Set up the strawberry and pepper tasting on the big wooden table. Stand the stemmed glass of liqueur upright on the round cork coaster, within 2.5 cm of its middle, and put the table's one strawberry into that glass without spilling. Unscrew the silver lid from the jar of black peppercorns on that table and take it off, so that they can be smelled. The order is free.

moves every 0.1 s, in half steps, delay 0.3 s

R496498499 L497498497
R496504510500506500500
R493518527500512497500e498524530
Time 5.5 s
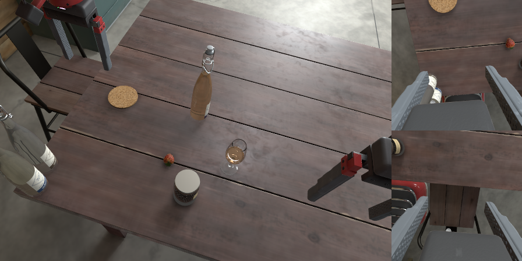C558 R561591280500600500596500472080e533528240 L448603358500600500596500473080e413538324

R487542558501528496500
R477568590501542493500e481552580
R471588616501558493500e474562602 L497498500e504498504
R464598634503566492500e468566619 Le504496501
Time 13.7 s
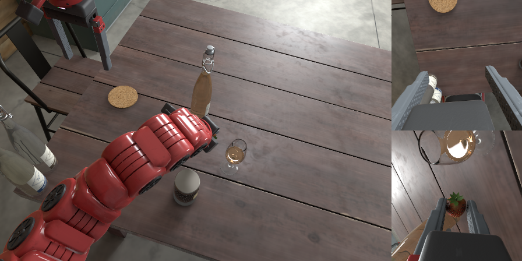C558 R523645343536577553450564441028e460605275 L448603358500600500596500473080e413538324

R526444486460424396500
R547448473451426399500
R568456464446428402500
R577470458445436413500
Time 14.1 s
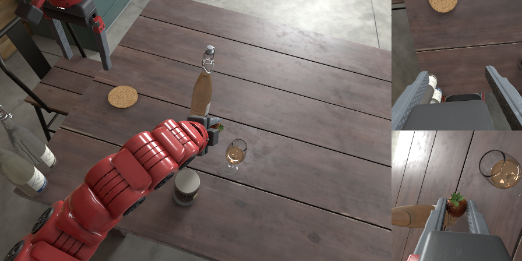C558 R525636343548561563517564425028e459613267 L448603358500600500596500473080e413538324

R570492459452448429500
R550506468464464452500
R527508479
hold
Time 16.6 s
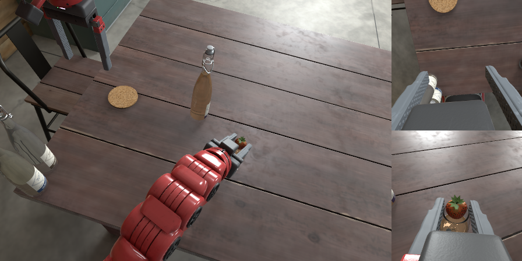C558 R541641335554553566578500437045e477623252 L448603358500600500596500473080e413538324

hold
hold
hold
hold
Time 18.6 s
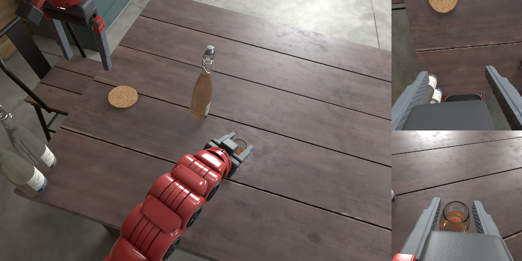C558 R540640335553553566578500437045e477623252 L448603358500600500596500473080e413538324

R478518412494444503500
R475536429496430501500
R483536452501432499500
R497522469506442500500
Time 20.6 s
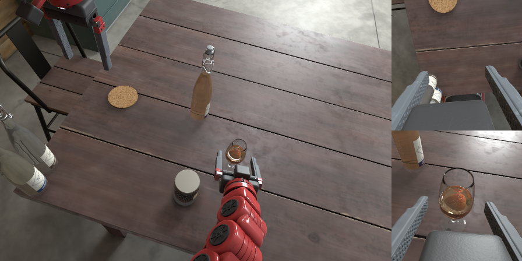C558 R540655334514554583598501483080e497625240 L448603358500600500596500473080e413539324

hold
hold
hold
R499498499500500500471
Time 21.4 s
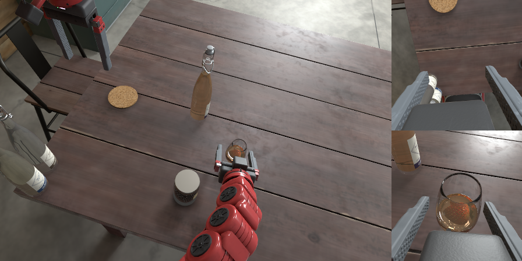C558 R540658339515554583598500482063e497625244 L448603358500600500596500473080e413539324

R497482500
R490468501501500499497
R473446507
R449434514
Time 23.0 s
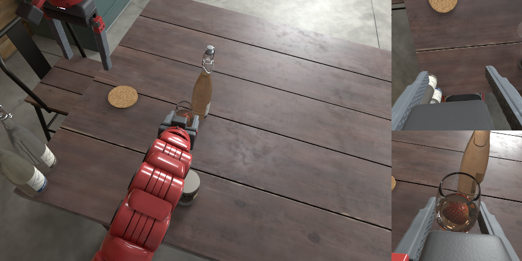C558 R498641356513554583599500484053e472622256 L448603358500600500596500473080e413538324

R375510556501496499500
R374514551
R374518549
R374518546
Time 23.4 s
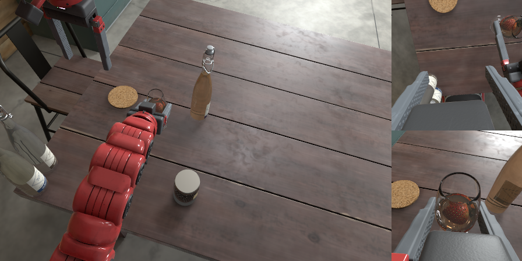C558 R480643366513554583599500484053e459622263 L448603358500600500596500473080e413539324

R378520542500498500500
R387522536500496500500
R409514528
R435510519
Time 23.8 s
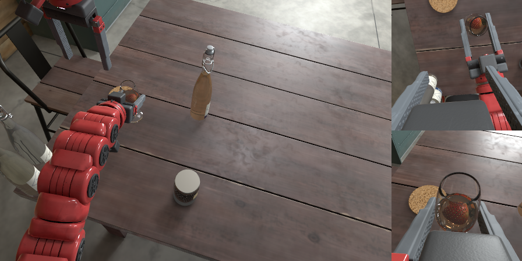C558 R460647373512554583599500486053e446621268 L448603358500600500596500473080e413539324

R459506510
hold
hold
hold
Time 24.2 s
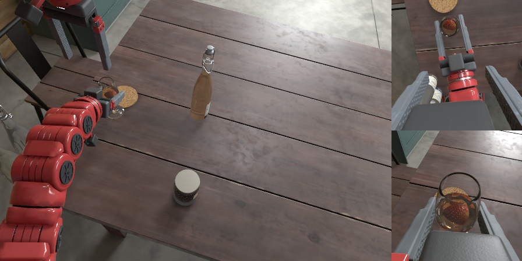C558 R448649377511554583599500487053e439620270 L448603358500600500596500473080e413539324

hold
hold
hold
R501498496
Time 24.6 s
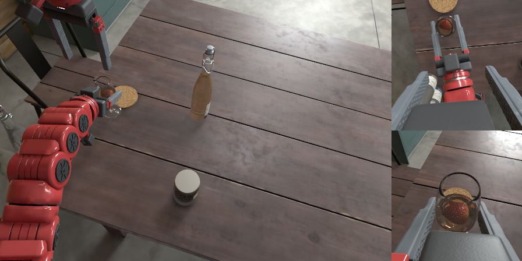C558 R447649378511554583599500487053e438620271 L448603358500600500596500473080e413539324

R503498497
hold
hold
hold
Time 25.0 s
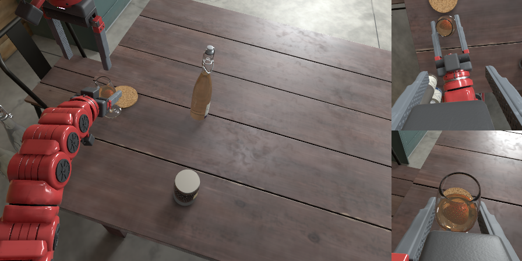C558 R447649377511554583599500487053e438620271 L448603358500600500596500473080e413539324

R501498513
R504500530
R507502550
R509502564
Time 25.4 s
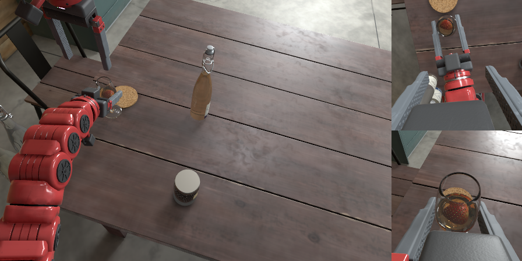C558 R448650378511554583599500487053e439620271 L448603358500600500596500473080e413539324

R511502571
R511510571
R511512571
R511520565
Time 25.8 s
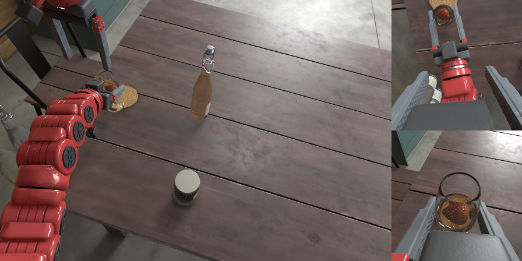C558 R449651387511554583599500487053e441617279 L448603358500600500596500473080e413539324

R508522551
R507528530499500501500
R503516514
R500510503
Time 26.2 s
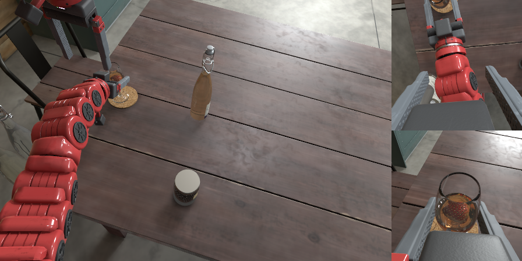C558 R451655398512554584599499487053e444612290 L448603358500600500596500473080e413539324

hold
hold
R500498500
hold
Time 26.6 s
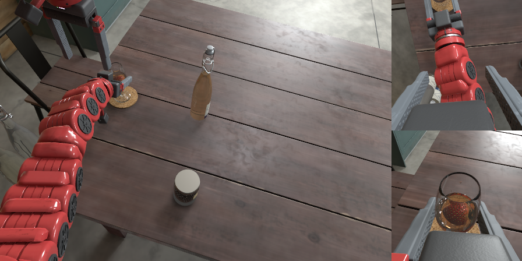C558 R451657400511554583599500487053e445610293 L448603358500600500596500473080e413539324

hold
hold
hold
hold
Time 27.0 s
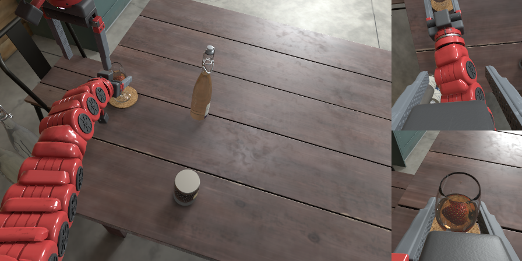C558 R451657400511554583599500487053e445610293 L448603358500600500596500473080e413539324

hold
hold
hold
R500498500500500500527
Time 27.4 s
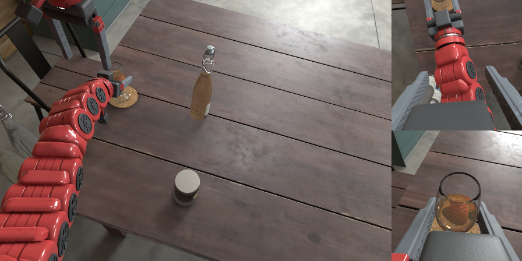C558 R451657400511554583599500487053e445610293 L448603358500600500596500473080e413539324

hold
hold
R500498500
hold
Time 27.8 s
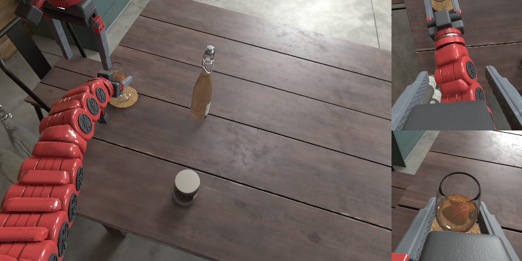C558 R451657400511554583599500487057e445610293 L448603358500600500596500473080e413539324

hold
R499492490
R496482476
R493468453
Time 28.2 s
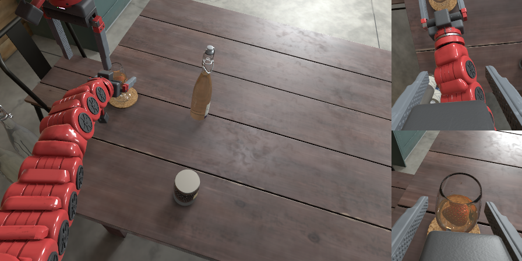C558 R451657400511554583599500487080e445610293 L448603358500600500596500473080e413539324

R489450426
R492442404e461534409
R504438390501500499500
R529448384500496500500
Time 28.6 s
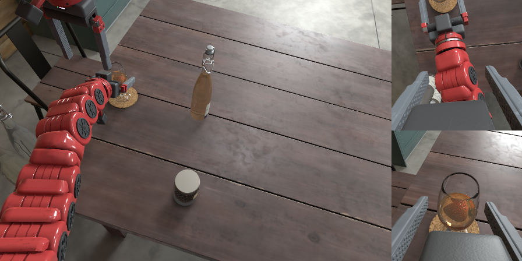C558 R450653395511554583599501487080e444613287 L448603358500600500596500473080e413539324

R564466383500492500500
R594480385500488500500
R614488385501484499500
R620488385503482500500
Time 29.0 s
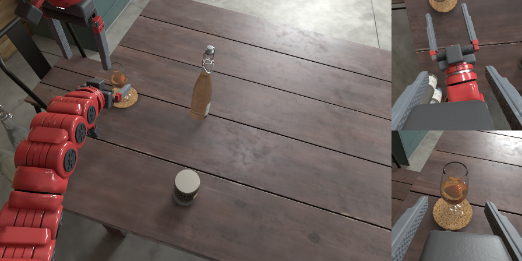C558 R453645378509554584599501489080e440618272 L448603358500600500596500473080e413539324

R617488382503480500500
R611490379503478500500
R608488376503478500500
R604488372503478500500
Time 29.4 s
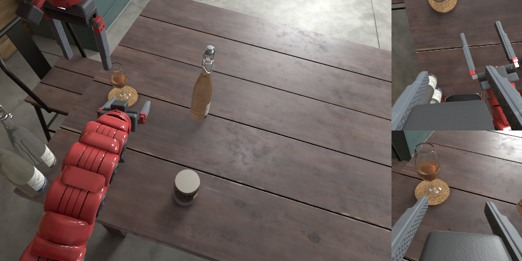C558 R471643360501554584600501497080e455624257 L448603358500600500596500473080e413539324

R600488368503478500500
R596492363504478501500
R591496359506478500500
R584510355506476500500
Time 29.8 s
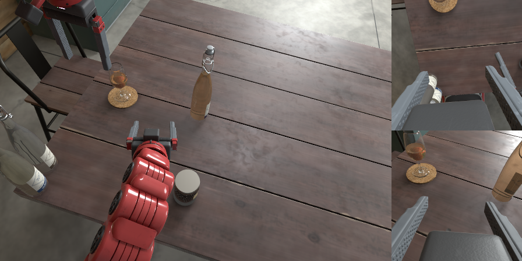C558 R487642341492552585600501508080e470626243 L448603358500600500596500473080e413539324

R577518351507476501500
R572526351507476501500
R562534352507478501500
R553536366507480501500e557504404
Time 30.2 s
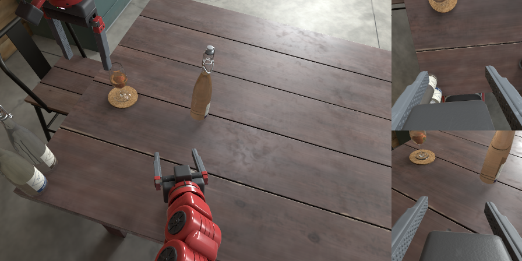C558 R501642320483549585598500520080e481627229 L448603358500600500596500473080e413539324

R540530393e549500415
R527522422503490500500
R517510455
R506504477
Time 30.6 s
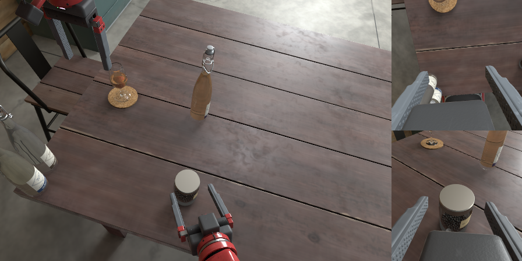C558 R510648299473546585595500530080e489629215 L448603358500600500596500473080e413539324

hold
hold
hold
hold
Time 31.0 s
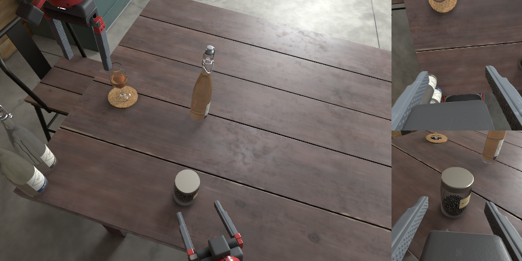C558 R513649293472545584595500532080e491628210 L448603358500600500596500473080e413539324

hold
hold
R497500500
hold
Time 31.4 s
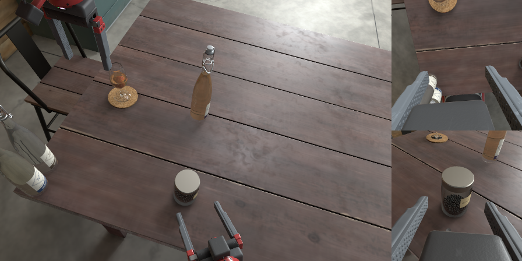C558 R513649293471546584595500532080e491628210 L448603358500600500596500473080e413539324

hold
hold
hold
R493512513
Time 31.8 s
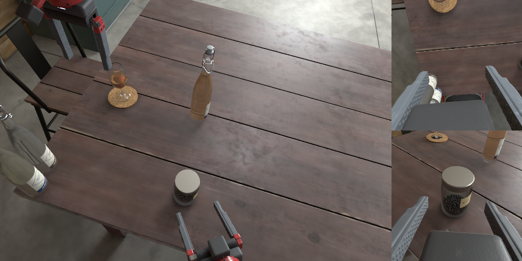C558 R513650293471546584595500532080e491628210 L448603358500600500596500473080e413539324

R486528528
R480548551
R476562566500500500500
R473566578
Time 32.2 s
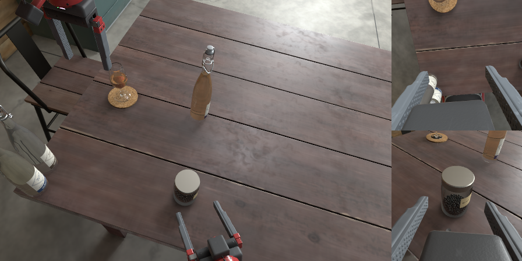C558 R512651295471545584595500532080e491629211 L448603358500600500596500473080e413539324

R470566580
R471554573
R474540562
R483524539
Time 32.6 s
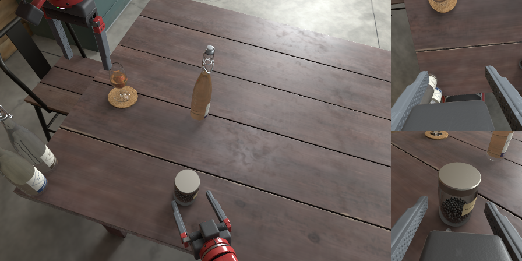C558 R508661306470545584594501533080e489632219 L448603358500600500596500473080e413539324

hold
hold
hold
hold
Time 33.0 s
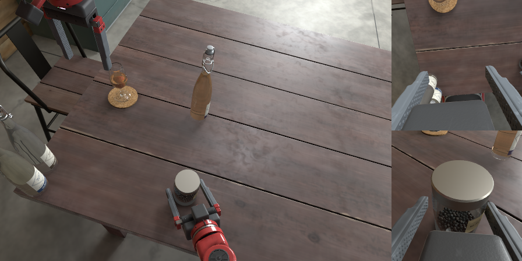C558 R505667314471545584594500533080e487634224 L448603358500600500596500473080e413539324

R500498500500500500500
R500498500500500500460
R499498499500500500460
R499498499500500500460
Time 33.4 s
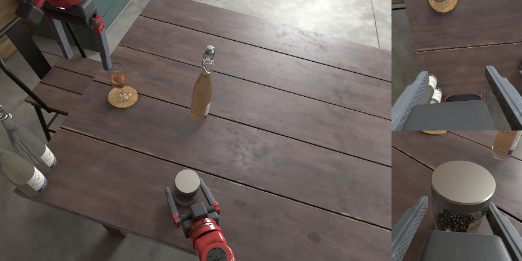C558 R505667314471545584595500532080e487634224 L448603358500600500596500473080e413539324

R499498499500500500460
R499496499500500500490e501500504 L499498496500504500500e499490501
R499488499500500500490e504496501 L509502489500520497500e500476497
R497476500500500500490 L520508480499542496500e504480496
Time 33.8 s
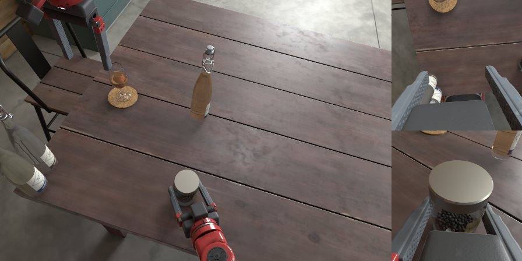C558 R505667314471545584595500532065e487634224 L448603358500600500596500473080e413539324

R497460503 L536516468501572493500e509494486
R496450507e506488506 L544522459500596492500e516514485
R493448513 L551530455501612490500
R490448521 L555530454501620490500
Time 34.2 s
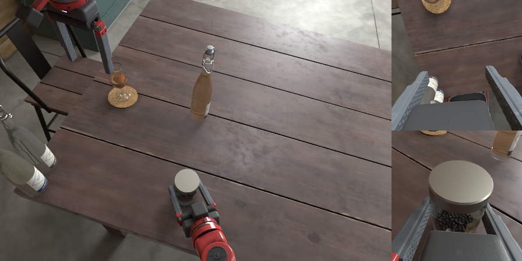C558 R505664315471546584595500532065e487633224 L451605356501600499590499456080e413536323

R486458528 L554534455504624490500
R480464534501498501500 L550534459506624492500
R469470539 L546534464507624493500
R457474545 L543536466509624494500
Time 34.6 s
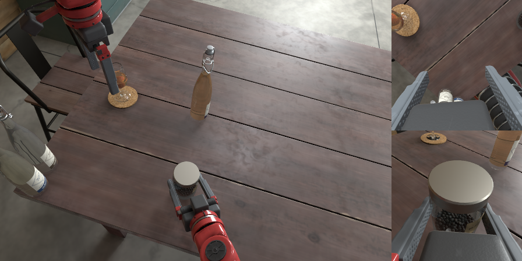C558 R504657317471546584595500533065e487631226 L459610349505600498548496413080e417540320

R445480546501498499500 L543534469509624497500
R435482545 L543534466510626499500
R430484543501498499500 L544534465508626500500
R430484543 L547536462508624503500
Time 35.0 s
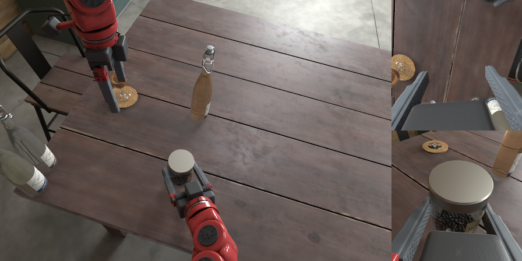C558 R499654324470545584594501533065e485630231 L467616344507600497484498401080e422543317

R433482543501498501500 L551536464507624504500
R436482543 L551534464508620506500
R447484538500498500500 L548528466507608504500
R459486529 L538522471506588506500
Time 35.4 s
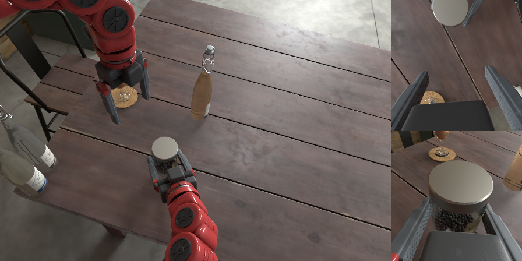C558 R488652331470545584594500534065e479631235 L474622339504600498426501433080e430546314

R473488518 L524512482503556503500
hold
hold
hold
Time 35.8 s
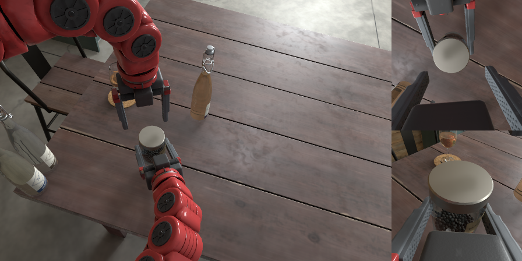C558 R481650336469546583594500535065e476630239 L481626335500600499402500478080e439548309

hold
hold
hold
hold
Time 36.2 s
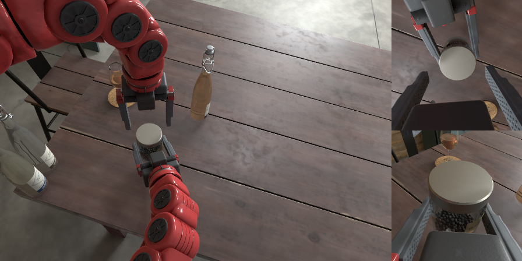C558 R480650337469546583594500535065e475630239 L482626334500600499402500482080e440548309

L496496496
L494494494
hold
hold
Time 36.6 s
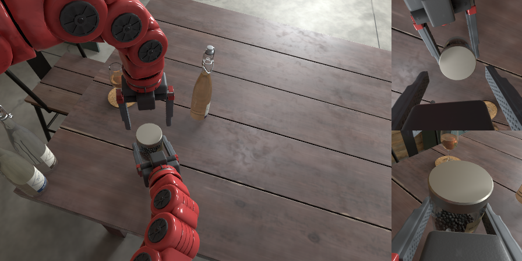C558 R480650337469546583594500535065e475630239 L482626334500600499402500482080e440548309

hold
hold
L496504499500522500500
L496512499500548500500
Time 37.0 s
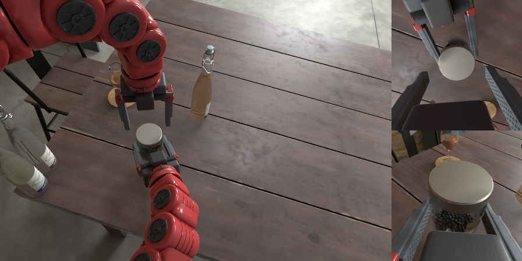C558 R480650337469546583594500535065e475630239 L481626334500600499402500482080e439548309

L494530497500580500500
L494544497501600499500
L494552497501592499500
L494552497501568499500
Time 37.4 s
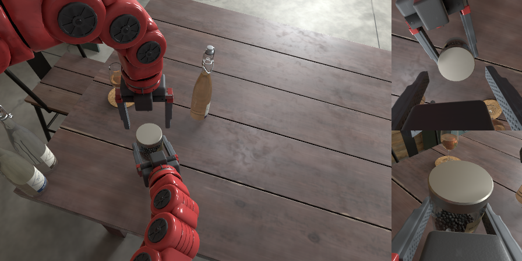C558 R480650337469546583594500535065e475630239 L481628334500600499400500501080e440549309

L496538496501538499500
hold
hold
hold
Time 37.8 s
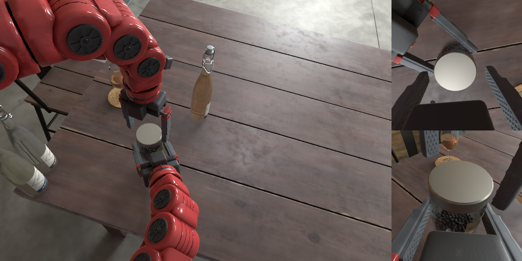C558 R480650337469546583594500535065e475630239 L481636334500600500409500541080e440554309

L499498499500500500500
hold
hold
L497496497
